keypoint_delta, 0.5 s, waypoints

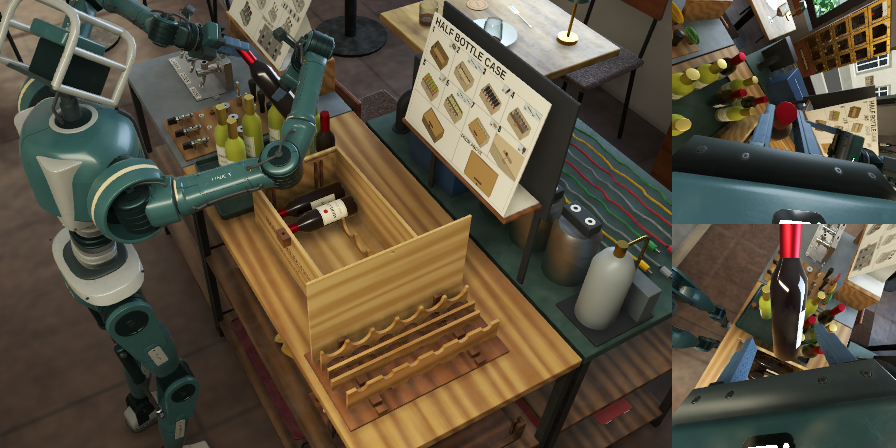R -130 1058 1521, -41 78 46, 42 -29 86, 82. L -245 1015 1603, 79 49 38, 61 -70 -37, 26. Base. Camera 1483, 0 72 70, 100 0 0

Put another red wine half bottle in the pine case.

R482464524481485511510505499 L488492502497490511513483497 B500500500
